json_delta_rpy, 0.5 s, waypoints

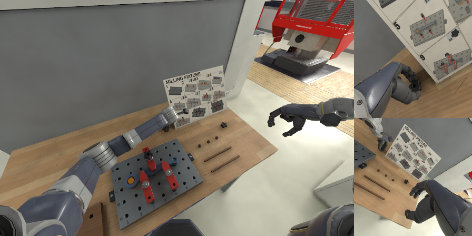R 434 -398 1093, 0 1 -100, 90 44 0, 41, tips 15 19 124, 24 74 125, 7 75 126, -10 40 66, -21 39 60. L 621 68 878, 0 1 -100, -90 -45 0, 29, tips 15 -22 125, 24 -65 126, 6 -67 125, -10 -40 66, -22 -39 60. Base. Head 0 46. Camera 115 -2 1481, 70 0 -72, 0 -100 0

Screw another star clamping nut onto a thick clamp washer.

{"right": {"position": {"x": 0.1, "y": 0.1, "z": 0.0}, "grip": 0.43, "thumb": {"thumb_x": 0.1, "thumb_y": 0.1, "thumb_z": 0.0}, "index": {"index_x": 0.0, "index_y": 0.1, "index_z": 0.0}, "middle": {"middle_x": 0.0, "middle_y": 0.1, "middle_z": 0.0}, "ring": {"ring_x": -0.1, "ring_y": 0.1, "ring_z": -0.5}, "little": {"little_x": 0.3, "little_y": 0.0, "little_z": -0.1}}, "left": {"position": {"x": -0.9, "y": 0.0, "z": 1.1}, "grip": 0.11, "thumb": {"thumb_x": 1.2, "thumb_y": -15.1, "thumb_z": -3.1}, "index": {"index_x": -1.5, "index_y": 5.3, "index_z": -2.3}, "middle": {"middle_x": 0.0, "middle_y": 6.0, "middle_z": -2.0}, "ring": {"ring_x": 0.1, "ring_y": 0.1, "ring_z": -5.4}, "little": {"little_x": 1.6, "little_y": -1.3, "little_z": -5.4}}, "base": {"forward": 0.1, "left": 0.1, "turn_left": 0.0}}
